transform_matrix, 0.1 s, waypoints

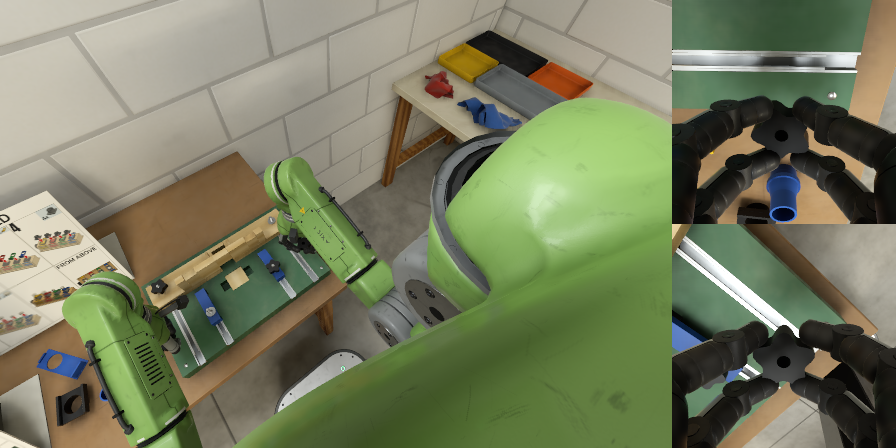R 401 -182 141, 0 0 -100, -73 -68 0, 18, tips 18 -17 145, 18 17 145, -18 11 145, -18 -12 144. L 401 196 115, 0 12 -99, -100 1 0, 11, tips 19 12 145, 18 -14 146, -18 -10 145, -18 12 146. Base. Camera 85 -42 818, 40 -31 -86, -61 -79 0
right matrix: 0.681 -0.733 -0.004 0.401 -0.733 -0.681 0.003 -0.182 -0.005 0.001 -1.000 0.141; gripper: 0.018; thumb: 0.018 -0.017 0.145; index: 0.018 0.017 0.145; middle: -0.018 0.011 0.145; ring: -0.018 -0.012 0.144
left matrix: -0.009 -1.000 -0.001 0.401 -0.992 0.009 0.123 0.196 -0.123 0.002 -0.992 0.115; gripper: 0.011; thumb: 0.019 0.012 0.145; index: 0.018 -0.014 0.146; middle: -0.018 -0.010 0.145; ring: -0.018 0.012 0.146
base: 0.000 0.000 0.000

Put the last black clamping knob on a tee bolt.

right matrix: 0.751 -0.661 0.006 0.415 -0.661 -0.751 -0.012 -0.181 0.012 0.005 -1.000 0.142; gripper: 0.003; thumb: 0.018 -0.007 0.141; index: 0.019 0.004 0.140; middle: -0.017 0.009 0.144; ring: -0.017 -0.008 0.144
left matrix: -0.009 -1.000 -0.001 0.405 -0.992 0.009 0.123 0.180 -0.123 0.002 -0.992 0.119; gripper: 0.000; thumb: 0.018 0.007 0.143; index: 0.018 0.001 0.138; middle: -0.017 -0.007 0.144; ring: -0.016 0.003 0.143
base: 0.000 -0.001 0.000
